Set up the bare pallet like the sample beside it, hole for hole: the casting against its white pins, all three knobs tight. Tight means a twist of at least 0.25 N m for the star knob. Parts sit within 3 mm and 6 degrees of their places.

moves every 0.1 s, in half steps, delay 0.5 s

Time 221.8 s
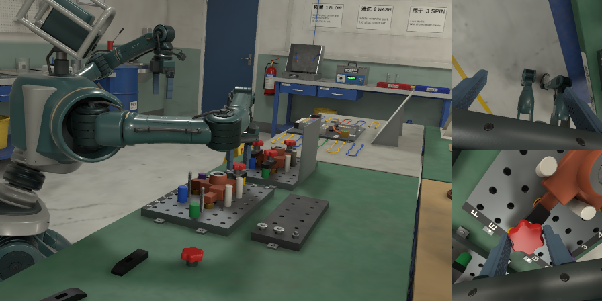C514 R517598588499600500415499448047e502555516 L448556664500600500550500414110e386535689

R501500498501540498500
R501500498500540500500
R501500498500538500500
R501500498501538498500
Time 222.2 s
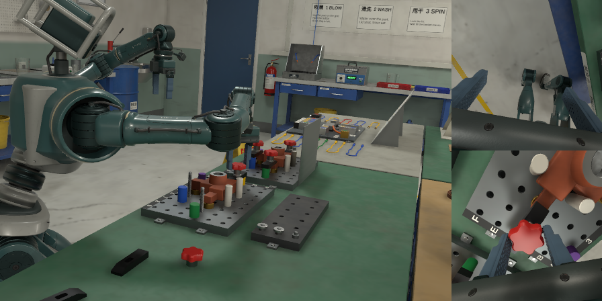C514 R517598588499600500407499464047e502555516 L448556664500600500550500414110e386535689

R501500498501540498500
R501500498500538500500
R501500498500528500500
R501500498500518500500
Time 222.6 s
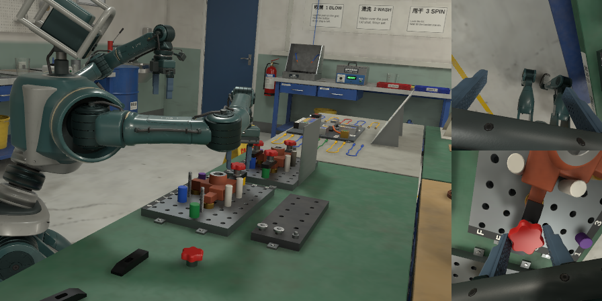C514 R517598588499600500400499493047e502555516 L448556664500600500550500414110e386535689

hold
hold
R501500498500500500500
hold
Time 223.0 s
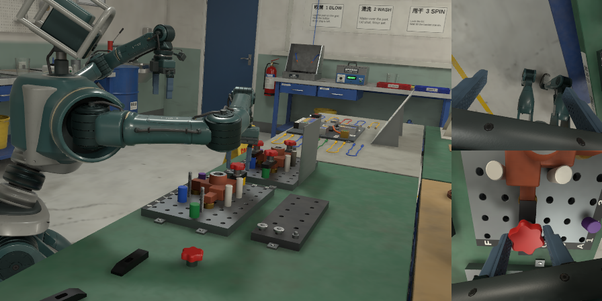C514 R517598588499600500402499519047e502555516 L448556664500600500550500414110e386535689

hold
R501500498500516500500e500492500
R501500498500532500500
R501502498500538500500
R501502498500538500500
R501502498498538499500
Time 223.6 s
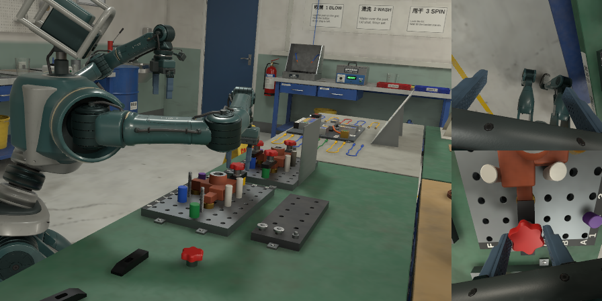C514 R517598588499600501403499523047e502555516 L448556664500600500550500414110e386535689

R501502498498540499500
R501502498498540499500
R501502498498540499500
R501502498498538499500
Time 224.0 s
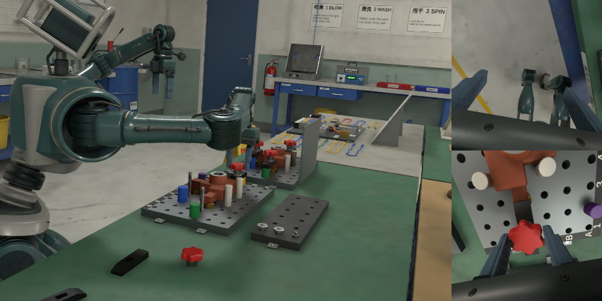C514 R517598588499600501410499544047e502554515 L448556664500600500550500414110e386535689

R500502500498536499500
R500502500498528499500
R500502500498518499500
R500502500498510499500
